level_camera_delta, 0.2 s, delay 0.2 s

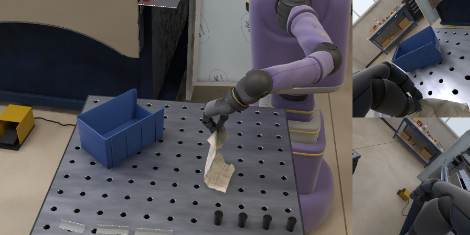R 124 671 1779, 0 100 0, -98 0 18, 83, tips 17 -11 104, 26 92 107, 7 92 107. L 125 829 1054, -1 100 2, 97 1 -25, 0, tips 17 -33 107, 26 -43 107, 7 -43 107. Camera 1815, 1 60 80, 100 -2 0

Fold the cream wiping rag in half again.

R500500500 L510446499t500489496i500506497m500504498
